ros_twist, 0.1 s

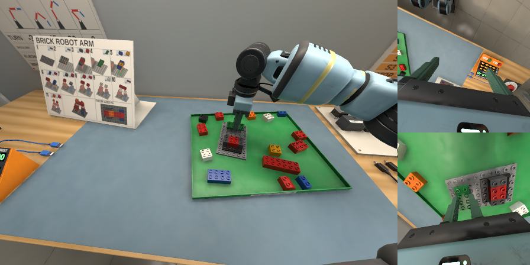R 593 -177 45, 1 0 -100, -94 35 -1, 25. L 334 350 319, 0 0 -100, 0 100 0, 110. Base. Head -5 45. Camera 244 -8 362, 70 -6 -71, -9 -100 0

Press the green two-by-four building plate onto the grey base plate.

right_twist: {linear: {x: 0.004, y: -0.004, z: -0.012}, angular: {x: 0.00, y: 0.00, z: 0.00}}
right_gripper: {position: 0.000}
left_twist: {linear: {x: 0.000, y: 0.000, z: 0.000}, angular: {x: 0.00, y: 0.00, z: 0.00}}
left_gripper: {position: 0.110}
cmd_vel: {linear: {x: 0.000, y: 0.000}, angular: {z: 0.00}}
head: {pan: 0.00, tilt: 0.00}
